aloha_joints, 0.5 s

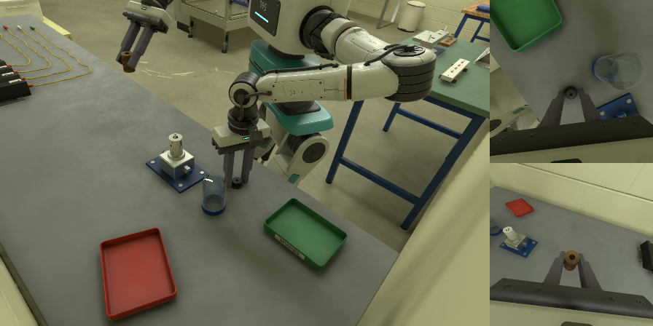R joints 98 32 -91 106 -111 54 -138, 563 18 1048, 54 47 -69, 66 -76 0, 32. L joints -42 101 28 121 89 -73 133, 349 387 866, 0 0 -100, 99 10 0, 37. Torso joints 351. Base. Camera 589 918 1417, -33 -69 -64, -93 36 10
[-0.739, 1.758, 0.484, 2.108, 1.556, -1.274, 2.319, 0.29, 1.719, 0.552, -1.580, 1.843, -1.934, 0.951, -2.406, 0.25, 0.351, 0.000, 0.000, 0.000]

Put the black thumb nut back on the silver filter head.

[-0.697, 1.743, 0.494, 2.121, 1.575, -1.324, 2.318, 0.09, 1.719, 0.552, -1.580, 1.844, -1.935, 0.951, -2.406, 0.22, 0.351, 0.000, 0.000, 0.000]
